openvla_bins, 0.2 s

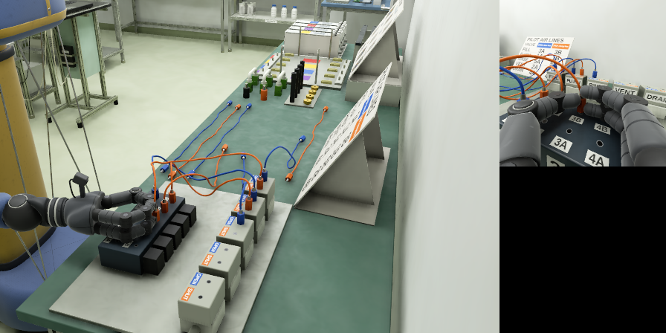R -193 91 919, 100 -1 5, 5 46 -89, 1, tips 0 -15 159, 15 4 161, -15 13 160. Camera 622, 2 -87 -49

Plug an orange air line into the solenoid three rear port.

128 130 129 128 128 128 0 128 128 128 128 128 128 128 128 128
